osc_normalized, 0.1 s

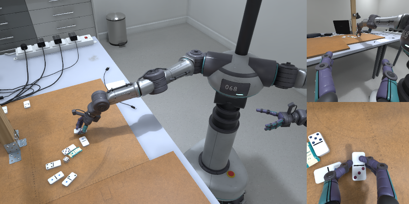R 421 -559 22, 26 -54 -80, -81 -58 13, 15, tips 0 -14 96, 8 7 95, -8 17 97. L 240 114 117, 27 -96 -7, -96 -26 -9, 83, tips 0 50 96, 8 -49 97, -8 -49 97. Camera 967 -63 726, -73 -24 -64, -31 95 -1

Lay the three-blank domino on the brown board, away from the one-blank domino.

[-0.070, -0.006, 0.044, -0.001, 0.000, -0.065, 0.94, 0.000, -0.007, -0.003, 0.000, 0.000, 0.000, 0.000, 0.007, 0.000, 0.000, 0.000, 0.000, 0.000, 0.000, 0.000, -1.00, 0.000, 0.000, 0.000, 0.000, 0.000, 0.000, 0.000, 0.000, 0.000]
